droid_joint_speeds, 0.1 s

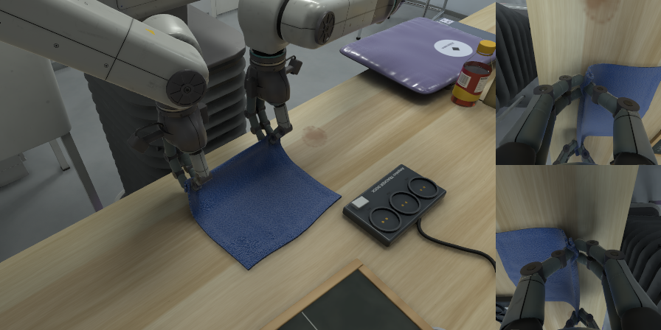R joints -52 139 40 122 -88 53 70, 389 -172 56, 1 0 -100, -100 -2 -1, 0, tips 0 -15 145, 12 1 146, -12 2 146. L joints 69 25 -75 110 -117 99 80, 385 5 59, 0 0 -100, 100 2 0, 0, tips 0 17 144, 12 0 145, -12 0 145. Torso joints 202. Camera 808 -378 517, -57 45 -69, 63 77 -2

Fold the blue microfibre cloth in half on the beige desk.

[0.03, 0.00, 0.09, -0.33, 0.30, 0.12, -0.41, 1.00, 0.000, 0.000, 0.000, 0.000, 0.000, 0.000, 0.000, 0.000, 0.000, 0.15, -0.07, 0.12, -0.33, 0.11, 0.03, -0.27, 1.00, 0.000, 0.000, 0.000, 0.000, 0.000, 0.000, 0.000, 0.000, 0.000, 0.000]
